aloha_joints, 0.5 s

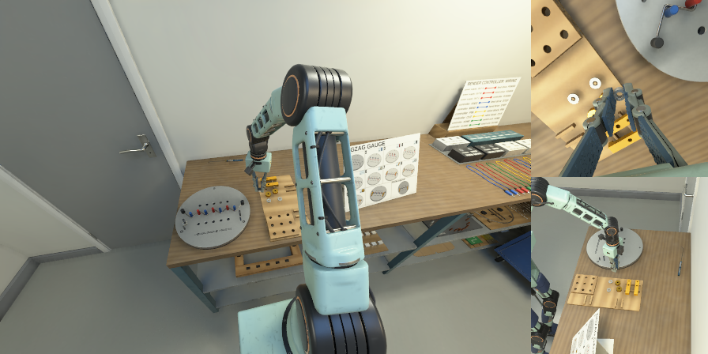R joints 7 40 14 94 -12 47 34, 563 31 88, 0 0 -100, 36 93 0, 15. Torso joints 441. Base. Camera 1 118 694, 71 -14 -69, -20 -98 0
[0.114, 0.702, 0.240, 1.642, -0.216, 0.820, 0.588, 0.11, 0.441, 0.000, 0.000, 0.000]

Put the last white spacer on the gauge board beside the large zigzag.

[-0.040, 0.596, 0.263, 1.849, -0.225, 0.728, 0.705, 0.06, 0.441, 0.000, 0.000, 0.000]
